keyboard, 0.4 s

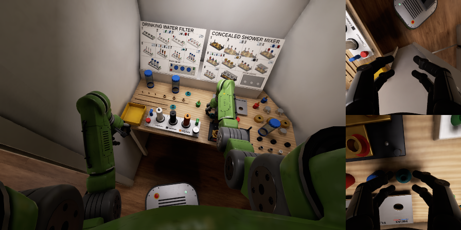R 269 808 492, 0 100 0, -95 0 31, 40, tips 18 -28 146, 18 28 146, -18 28 146, -18 -27 146. L -249 626 258, 0 100 0, -60 0 -80, 41, tips 19 29 147, 18 -28 146, -18 -28 147, -18 28 146. Base. Camera 842, 0 86 51, 100 0 0

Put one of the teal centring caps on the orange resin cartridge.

R> a2 f16 s1 e1 x14 thumb 0 3 0 index 0 -4 -1 middle 0 -3 -1 ring 0 3 0
